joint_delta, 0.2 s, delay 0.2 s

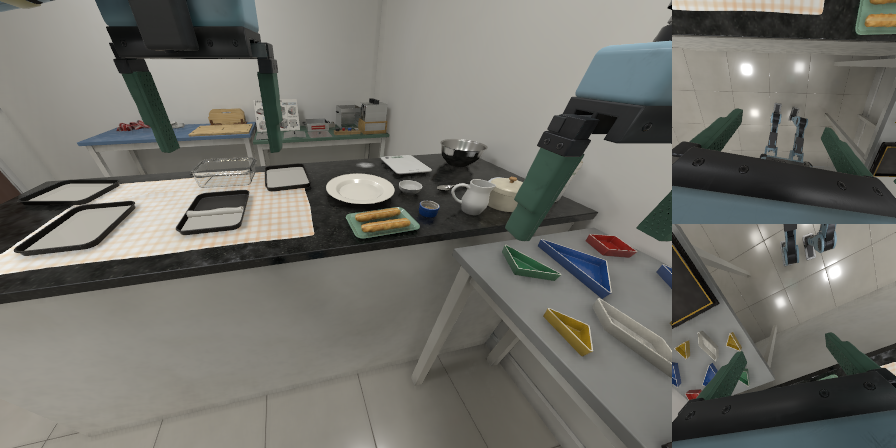R joints 152 47 -76 110 -53 115 -105, 372 -220 282, 0 0 -100, 0 100 0, 110. L joints 155 24 -83 78 120 -115 63, 473 129 326, 0 0 -100, 0 -100 0, 110. Torso joints 374. Base. Head 0 35. Camera 214 0 392, 82 0 -57, 0 -100 0

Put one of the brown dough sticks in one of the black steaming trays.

R496498498493494501493500 L497496498490496500492500 B511499505
